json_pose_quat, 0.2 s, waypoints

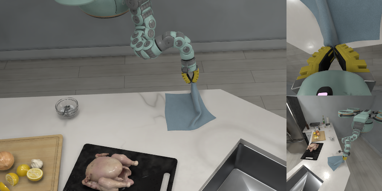R 588 0 108, 25 -1 -97, -77 -62 -19, 1. Camera 1414 -1152 1279, -53 52 -67, 72 69 -3
{"arm": {"position": [0.588, 0.000, 0.108], "rotation": [0.050, -0.892, 0.435, -0.113], "gripper": 0.001}}

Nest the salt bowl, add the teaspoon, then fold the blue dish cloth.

{"arm": {"position": [0.543, -0.044, 0.071], "rotation": [0.021, -0.897, 0.437, -0.065]}}
